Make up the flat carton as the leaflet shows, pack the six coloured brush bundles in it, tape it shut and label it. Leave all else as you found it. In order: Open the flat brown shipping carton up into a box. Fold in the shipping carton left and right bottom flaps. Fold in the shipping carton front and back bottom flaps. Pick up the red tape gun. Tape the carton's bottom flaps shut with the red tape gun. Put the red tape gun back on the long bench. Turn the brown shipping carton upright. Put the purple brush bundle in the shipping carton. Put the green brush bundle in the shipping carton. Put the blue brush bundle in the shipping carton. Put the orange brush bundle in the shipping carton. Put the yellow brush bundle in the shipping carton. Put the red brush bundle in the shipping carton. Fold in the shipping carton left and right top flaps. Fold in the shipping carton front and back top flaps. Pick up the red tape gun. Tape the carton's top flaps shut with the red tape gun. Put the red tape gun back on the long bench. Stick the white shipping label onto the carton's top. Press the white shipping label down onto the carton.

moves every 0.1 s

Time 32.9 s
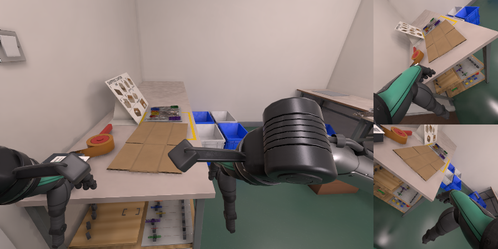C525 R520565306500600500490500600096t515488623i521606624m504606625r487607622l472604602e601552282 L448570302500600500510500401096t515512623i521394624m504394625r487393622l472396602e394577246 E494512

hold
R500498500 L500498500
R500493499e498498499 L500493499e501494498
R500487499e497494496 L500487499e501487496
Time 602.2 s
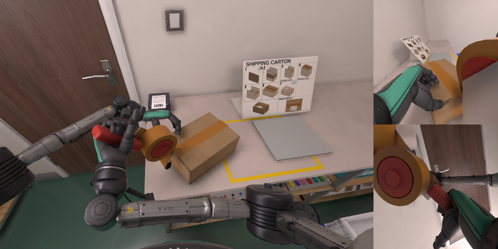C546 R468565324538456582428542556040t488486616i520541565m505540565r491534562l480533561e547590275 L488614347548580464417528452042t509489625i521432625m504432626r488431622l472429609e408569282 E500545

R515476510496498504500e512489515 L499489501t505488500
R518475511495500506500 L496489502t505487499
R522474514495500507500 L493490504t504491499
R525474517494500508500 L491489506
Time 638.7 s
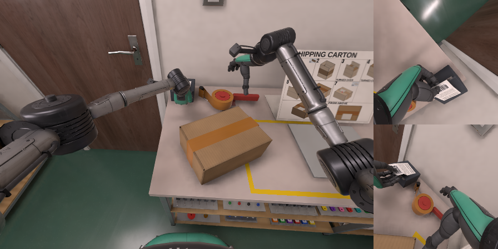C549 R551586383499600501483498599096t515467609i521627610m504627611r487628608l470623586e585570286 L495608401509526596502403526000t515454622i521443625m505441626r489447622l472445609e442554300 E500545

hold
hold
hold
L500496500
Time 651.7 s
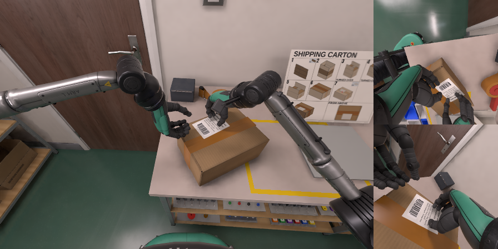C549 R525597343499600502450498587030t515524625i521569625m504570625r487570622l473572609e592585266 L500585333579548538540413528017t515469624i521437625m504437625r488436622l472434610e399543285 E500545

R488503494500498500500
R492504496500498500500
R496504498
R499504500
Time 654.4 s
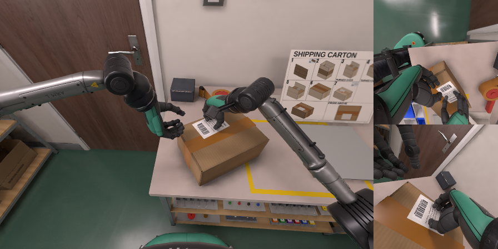C549 R524600343499600502452498588029t515525624i521569625m504570625r487570622l473572609e591586265 L494583331576548544537413531017t515469624i521437625m504437625r488436622l472434610e395542282 E500545

Rt497498500 L481492493500493501500
L482491494500493500500
L483490494500493500500
R501504500t497498501 L483490494499493500500e487491486
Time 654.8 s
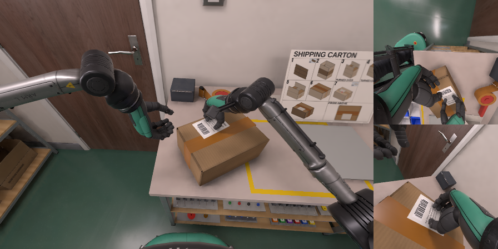C549 R524600343499600502452498588029t515525624i521569625m504570625r487570622l473572609e591586265 L487579328571548552534413535017t515469624i521437625m504437625r488436622l472434610e390540276 E500545

Rt497497501 L482491494499493500500
L482491494500492500500
L482491494500492500500
L483492494500493500500
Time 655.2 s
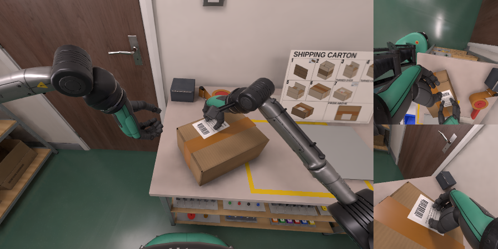C549 R524600342499600502452498588029t515526624i521569625m504570625r487570622l473572609e591586265 L478575325564548559530413539017t515469624i521437625m504437625r488436622l472434610e385537269 E500545

L489495497
Rt498496501
hold
L501500501
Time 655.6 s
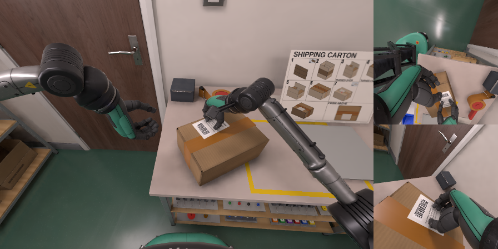C549 R524600342499600502452498588029t515525624i521569625m504570625r487570622l473572609e591586265 L476574325563548561529413539017t515469624i521437625m504437625r488436622l472434610e383536266 E500545

Rt498495501
hold
R501502500
R501499500
R501496500
R500495500t499496500
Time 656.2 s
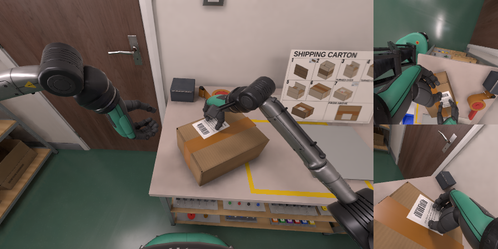C549 R524599342499600502452498588033t513521625i521569625m504570625r487570622l473572609e591586265 L476574325563548560529413539017t515469624i521437625m504437625r488436622l472434610e383536266 E500545

R495495497500499500500t501501499
R489497494t502503499
R484499491500498500500
R482500490t501502500
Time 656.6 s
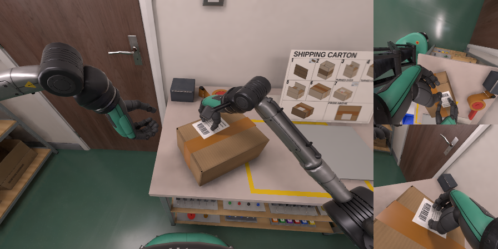C549 R519599340499600502450498587031t515523624i521569625m504570625r487570622l473572609e589587266 L476574325563548561529413539017t515469624i521437625m504437625r488436622l472434610e383536266 E500545

R482500490500498500500
R485500491
R491501494500499500500
R496503497
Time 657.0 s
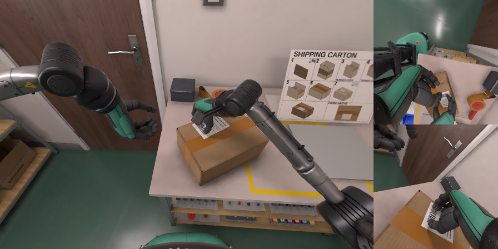C549 R514599337499600502449498586030t515524624i521569625m504570625r487570622l473572609e587588267 L476574325563548560529413539017t515469624i521437625m504437625r488436622l472434610e383536266 E500545

R499505499
R500505500
R500504500
R500503500
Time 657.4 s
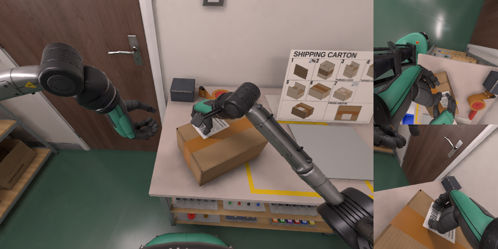C549 R514600337499600502449498586030t515524624i521569625m504570625r487570622l473572609e586588266 L476574325563548560529413539017t515469624i521437625m504437625r488436622l472434610e383536266 E500545

R500504500
L500500500
hold
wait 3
R500500500t501501500
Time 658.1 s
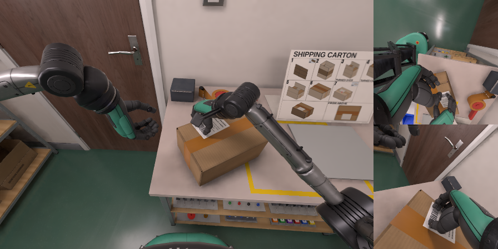C549 R514600337499600502449498586030t515524624i521569625m504570625r487570622l473572609e586588266 L476574325563548561529413539017t515469624i521437625m504437625r488436622l472434610e383536266 E500545

R500496499
R500495500
R501495501
R504497502
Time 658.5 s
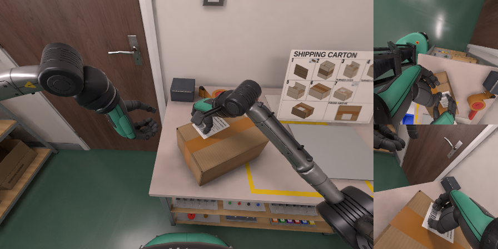C549 R514599337499600502449498586029t515525624i521569625m504570625r487570622l473572609e586588267 L476574325563548560529413539017t515469624i521437625m504437625r488436622l472434610e383536266 E500545

R508498504
R512500507t500499500
R516500510
R518500511
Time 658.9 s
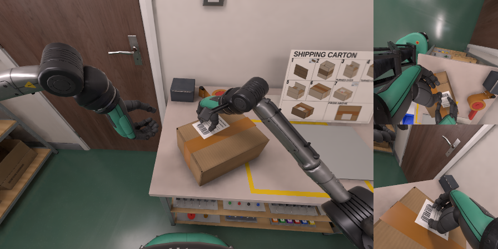C549 R520599340499600502449498586030t515524624i521569625m504570625r487570622l473572609e589587266 L476574325563548560529413539017t515469624i521437625m504437625r488436622l472434610e383536266 E500545

R519499512
R519499511
R519500511
R517500510
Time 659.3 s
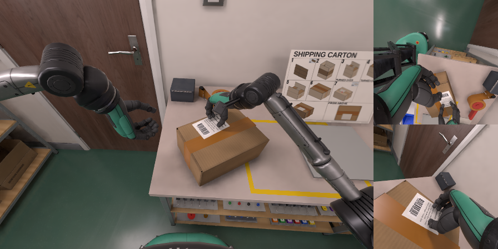C549 R527599345499600502449498586030t515524624i521569625m504570625r487570622l473572609e592585266 L476574325563548560529413539017t515469624i521437625m504437625r488436622l472434610e383536266 E500545

R515500508
R510500505
R506501503
R502503501
